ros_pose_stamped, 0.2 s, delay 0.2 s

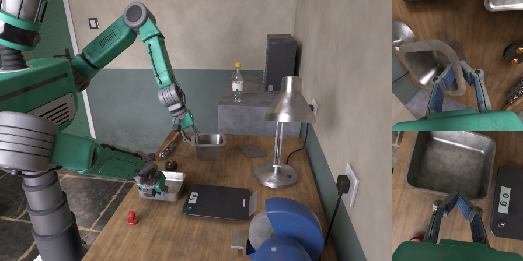R 470 33 45, -2 58 -82, 100 4 1, 0. L 540 256 133, 38 9 -92, -90 -21 -39, 4. Base. Camera 804 -716 642, -23 88 -41, 97 24 -4
right_pose: {position: {x: 0.4702, y: 0.0326, z: 0.0454}, orientation: {x: -0.660, y: -0.688, z: -0.212, w: 0.215}}
right_gripper: {position: 0.0000}
left_pose: {position: {x: 0.5405, y: 0.2562, z: 0.1328}, orientation: {x: -0.768, y: 0.610, z: -0.123, w: 0.154}}
left_gripper: {position: 0.0038}
base: {forward: 0.0000, left: 0.0000, turn_left: 0.000}

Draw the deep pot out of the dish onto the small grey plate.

right_pose: {position: {x: 0.4697, y: 0.0337, z: 0.0410}, orientation: {x: -0.661, y: -0.688, z: -0.210, w: 0.215}}
left_pose: {position: {x: 0.6095, y: 0.3310, z: 0.1313}, orientation: {x: -0.797, y: 0.569, z: -0.117, w: 0.163}}
left_gripper: {position: 0.0000}
